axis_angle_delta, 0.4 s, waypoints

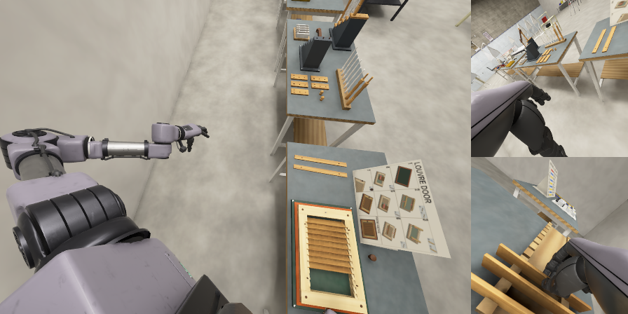R 123 -581 21, -5 -4 -100, -82 -57 7, 1, tips 15 39 124, 21 55 125, 5 56 125, -11 40 65, -27 38 59. L 361 437 260, 0 0 -100, -100 0 0, 96, tips 15 12 123, 26 -105 124, 5 -106 125, -16 -106 122, -40 -102 103. Base. Camera 204 40 954, 30 27 -92, 67 -74 0

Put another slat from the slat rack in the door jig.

right position: 0.1 -0.1 1.7; gripper: 0.1; thumb: 0.4 3.0 -1.5; index: -0.1 -1.6 -0.7; middle: 0.0 -1.4 -0.7; ring: 0.0 0.0 -0.4; little: 0.0 0.0 -0.4
base: 0.0 0.0 0.0
